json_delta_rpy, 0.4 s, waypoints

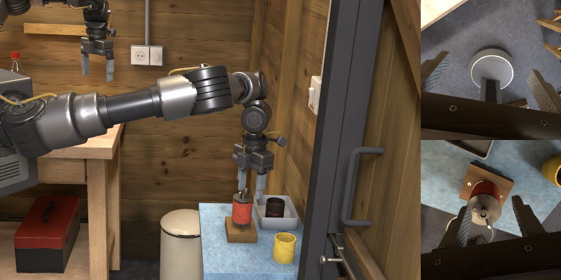R 558 -508 137, 0 0 -100, -22 -98 0, 57. L 595 154 333, 0 0 -100, 0 -100 0, 110. Camera -540 -1202 730, 75 57 -33, 62 -78 5

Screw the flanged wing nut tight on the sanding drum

{"right": {"position": {"x": 1.9, "y": -37.9, "z": 1.3}, "rotation": {"roll": -0.3, "pitch": 0.1, "yaw": 16.9}}, "left": {"position": {"x": 0.2, "y": 0.3, "z": -0.2}}}
